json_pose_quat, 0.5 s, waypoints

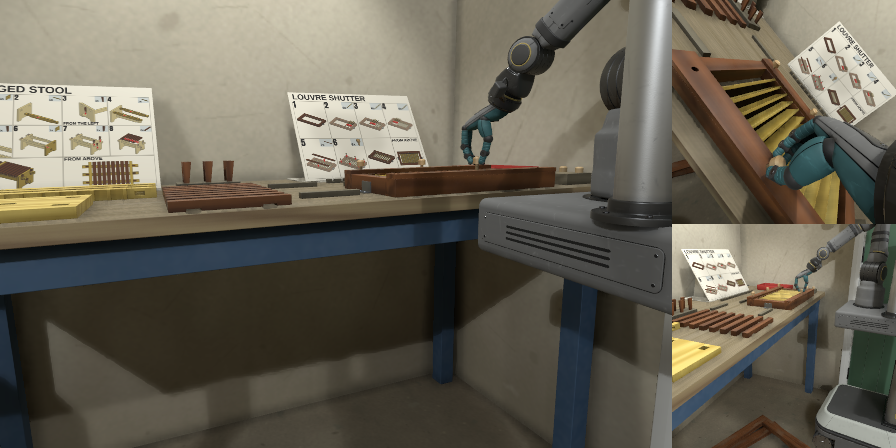R 415 25 867, -2 2 -100, 96 26 -1, 11, tips 13 24 104, 18 48 105, 3 48 105. Base. Camera -389 582 893, 94 -29 -17, -30 -95 -2
{"arm": {"position": [0.415, 0.025, 0.867], "rotation": [0.013, -0.607, -0.795, -0.004], "gripper": 0.011, "thumb": [0.013, 0.024, 0.104], "index": [0.018, 0.048, 0.105], "middle": [0.003, 0.048, 0.105]}, "base": [0.000, 0.000, 0.000]}

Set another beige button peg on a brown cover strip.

{"arm": {"position": [0.415, 0.025, 0.864], "gripper": 0.000, "thumb": [0.013, 0.032, 0.102], "index": [0.018, 0.043, 0.104], "middle": [0.004, 0.046, 0.104]}, "base": [0.000, 0.000, 0.001]}
